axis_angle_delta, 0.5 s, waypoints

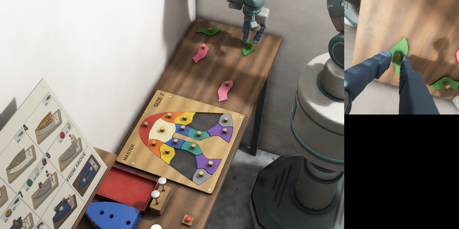R 414 -181 50, 5 1 -100, 100 8 5, 22. Camera 76 1197 1336, 28 -56 -78, -92 -39 -5

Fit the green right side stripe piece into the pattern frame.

position: 0.1 0.2 -3.2; rotation: -0.91 0.35 0.24 0.3
